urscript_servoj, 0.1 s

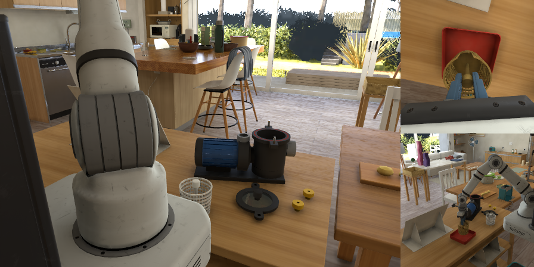R joints -47 41 104 0 35 26, 424 390 147, -1 0 -100, 36 -93 0, 20. Torso joints 585. Base. Camera -240 -296 528, 83 43 -36, 46 -89 1
servoj([-0.8193, 0.7157, 1.8153, 0.0052, 0.6151, 0.4504])
rq_move(208)
set_torso([0.585])
set_base([0.000, 0.000, 0.0000])

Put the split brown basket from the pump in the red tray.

servoj([-0.8105, 0.7434, 1.7968, 0.0051, 0.6063, 0.4412])
rq_move(255)
